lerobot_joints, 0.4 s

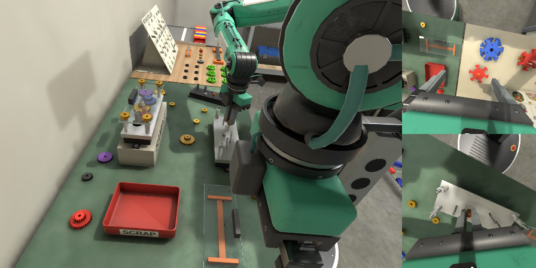R joints 72 24 -101 121 66 -83 65, 380 -30 88, 0 1 -100, -57 82 0, 12. L joints 7 98 -3 114 99 -90 23, 435 522 320, 0 0 -100, 0 100 0, 110. Torso joints 709. Base. Camera 519 657 552, -5 -79 -62, -99 -2 10
{"right_j1.pos": 71.7, "right_j2.pos": 24.3, "right_j3.pos": -101.1, "right_j4.pos": 121.2, "right_j5.pos": 65.7, "right_j6.pos": -82.9, "right_j7.pos": 65.1, "right_grip.pos": 11, "left_j1.pos": 6.8, "left_j2.pos": 98.2, "left_j3.pos": -3.3, "left_j4.pos": 113.7, "left_j5.pos": 98.9, "left_j6.pos": -89.9, "left_j7.pos": 22.9, "left_grip.pos": 100, "t1.pos": 709.5, "forward.pos": 0.0, "left.pos": 0.0, "turn_left.pos": 0.0}

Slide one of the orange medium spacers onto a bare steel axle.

{"right_j1.pos": 70.4, "right_j2.pos": 24.4, "right_j3.pos": -102.1, "right_j4.pos": 120.1, "right_j5.pos": 64.0, "right_j6.pos": -81.9, "right_j7.pos": 64.6, "right_grip.pos": 0, "left_j1.pos": 6.7, "left_j2.pos": 98.2, "left_j3.pos": -3.2, "left_j4.pos": 113.7, "left_j5.pos": 98.9, "left_j6.pos": -89.9, "left_j7.pos": 22.9, "left_grip.pos": 100, "t1.pos": 709.5, "forward.pos": 0.0, "left.pos": 0.0, "turn_left.pos": 0.0}
